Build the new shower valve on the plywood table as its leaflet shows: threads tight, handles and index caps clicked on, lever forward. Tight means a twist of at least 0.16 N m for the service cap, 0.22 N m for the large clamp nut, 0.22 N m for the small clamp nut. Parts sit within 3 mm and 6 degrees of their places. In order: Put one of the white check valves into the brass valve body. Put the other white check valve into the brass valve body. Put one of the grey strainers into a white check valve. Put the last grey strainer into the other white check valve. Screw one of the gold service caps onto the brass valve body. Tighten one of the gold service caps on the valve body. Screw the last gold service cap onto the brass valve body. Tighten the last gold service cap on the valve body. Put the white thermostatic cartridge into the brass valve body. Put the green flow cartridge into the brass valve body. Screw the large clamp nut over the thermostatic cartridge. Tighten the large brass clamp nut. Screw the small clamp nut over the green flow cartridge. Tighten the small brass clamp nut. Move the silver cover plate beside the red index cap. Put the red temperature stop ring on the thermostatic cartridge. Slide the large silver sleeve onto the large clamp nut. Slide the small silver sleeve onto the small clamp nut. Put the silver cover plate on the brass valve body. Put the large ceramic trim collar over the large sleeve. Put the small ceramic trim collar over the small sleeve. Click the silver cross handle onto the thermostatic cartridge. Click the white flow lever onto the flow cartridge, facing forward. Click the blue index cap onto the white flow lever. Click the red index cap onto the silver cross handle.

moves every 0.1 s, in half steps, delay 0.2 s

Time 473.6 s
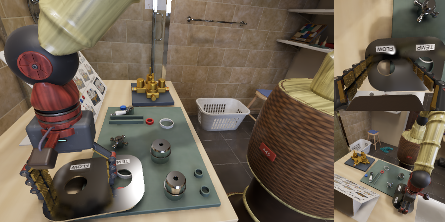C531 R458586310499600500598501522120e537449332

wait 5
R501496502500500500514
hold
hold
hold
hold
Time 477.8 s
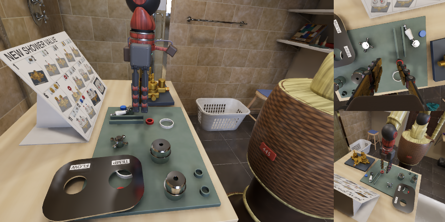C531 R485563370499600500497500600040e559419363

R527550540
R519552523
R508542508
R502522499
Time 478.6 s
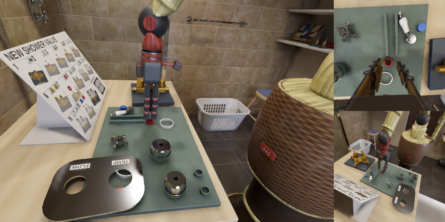C531 R491576380499600500487500599040e556425370

hold
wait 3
R503496497
hold
hold
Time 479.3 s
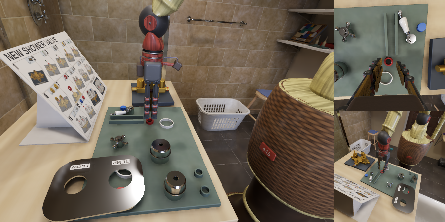C531 R491576380499600500487500599040e556425370

hold
R502500499
R502504499
R500508498
R500508500
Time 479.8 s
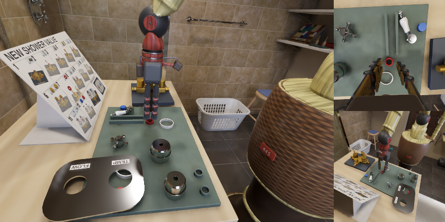C531 R491577379499600500487500599040e556425370

R502508499500502498500
R502508499
R502508499
R502508499
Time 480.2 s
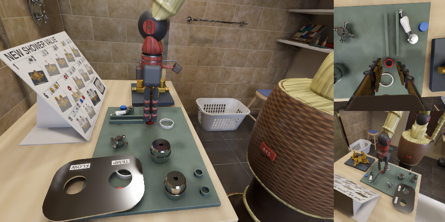C531 R491579379500600500488500599040e555426370

R502508499
R502510499
R502510499
R502508499
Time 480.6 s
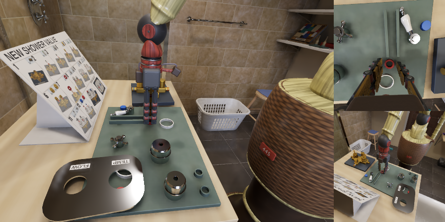C531 R491582379500600500488500599040e553428370

R502504500
hold
hold
R502496499500500500484
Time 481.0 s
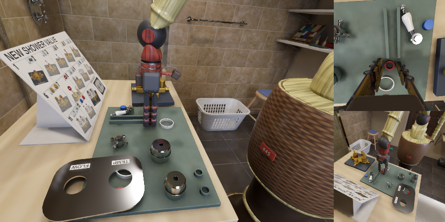C531 R491584379500600500488500599040e552430370

hold
hold
hold
hold
hold
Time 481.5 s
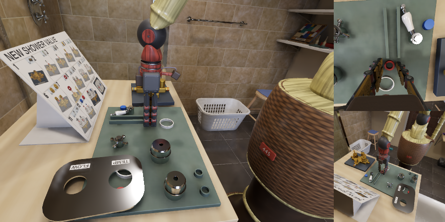C531 R491584379501600500488500599032e552430370

hold
hold
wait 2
R502478500
R502458500
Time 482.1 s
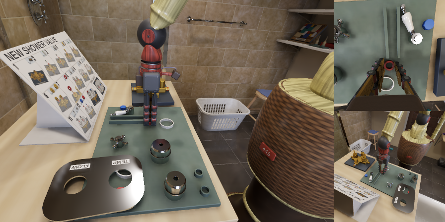C531 R491584379501600500488500599028e552430370

R502438507
R504430517500500500500
R503432540
R502442558
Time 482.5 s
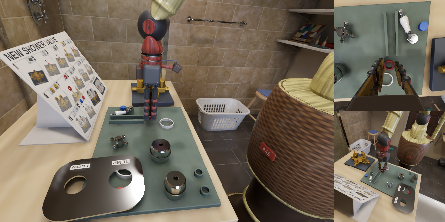C531 R491577380500600500488500599028e556425370

R504452569
R503452571
R503454571502498500500
R505454571
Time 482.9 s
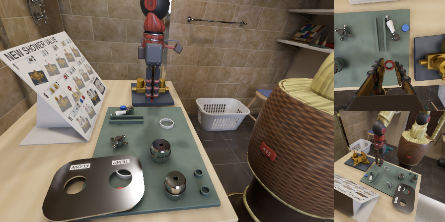C531 R491563393500600499488501599028e563418376

R505454573502500500500
R501456574
R500468576
R498478578
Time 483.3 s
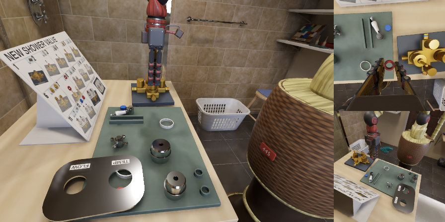C531 R492555407499600500487500599028e566415381

R497488582
R496496577
R497508553
R498516524
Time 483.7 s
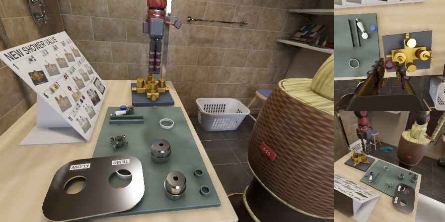C531 R491550427500600500487500599028e566418391

R501512504
hold
hold
hold
